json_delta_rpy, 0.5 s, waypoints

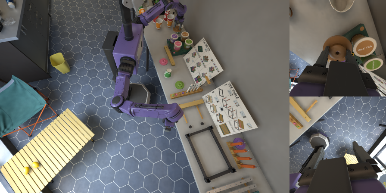R 412 -573 432, 0 0 -100, 0 -100 0, 94. L 449 619 181, 0 0 -100, 92 -38 0, 54. Base. Camera 306 -788 1264, -7 40 -91, 99 17 0

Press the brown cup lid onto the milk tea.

{"right": {"position": {"x": 0.1, "y": 0.1, "z": -0.1}}, "left": {"position": {"x": 102.7, "y": -31.3, "z": -6.7}, "rotation": {"roll": 0.0, "pitch": -0.3, "yaw": -0.1}, "grip": 0.47}, "base": {"forward": 0.1, "left": 0.0, "turn_left": 0.0}}
